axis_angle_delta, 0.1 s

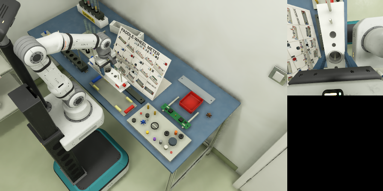R 303 0 224, 1 0 -100, -100 0 -1, 58. Base. Camera -207 -819 1356, 39 40 -83, 72 -69 0

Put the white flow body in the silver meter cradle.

position: 0.0 0.0 -1.0; gripper: 4.6
base: 0.0 0.0 0.0
